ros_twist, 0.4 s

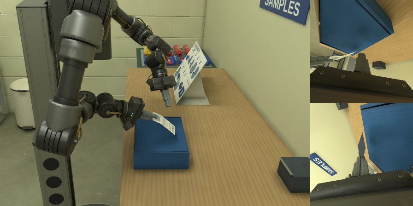R 294 -104 177, 90 17 -40, -41 7 -91, 0. L 383 5 176, 16 -59 -79, 96 27 -1, 0. Base. Camera 66 -1170 757, 19 88 -43, 98 -20 3

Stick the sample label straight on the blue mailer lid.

right_twist: {linear: {x: 0.002, y: 0.035, z: -0.037}, angular: {x: 0.03, y: -0.02, z: 0.09}}
right_gripper: {position: 0.000}
left_twist: {linear: {x: 0.000, y: 0.000, z: 0.000}, angular: {x: 0.00, y: 0.00, z: 0.00}}
left_gripper: {position: 0.000}
cmd_vel: {linear: {x: 0.000, y: 0.000}, angular: {z: 0.000}}
